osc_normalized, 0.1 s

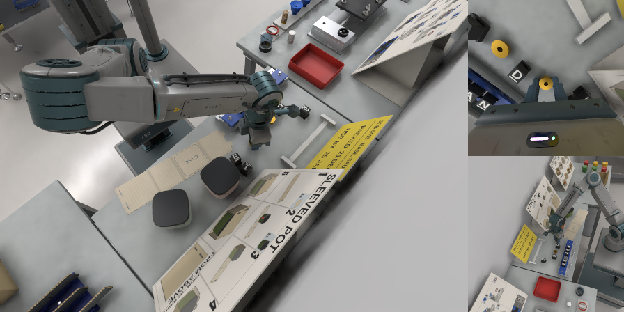R 457 158 19, 0 0 -100, 87 -49 0, 27. Camera 676 -112 670, -31 27 -91, 65 76 1

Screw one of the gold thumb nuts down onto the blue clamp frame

[-0.002, 0.000, 0.074, 0.000, 0.000, 0.000, 1.00]
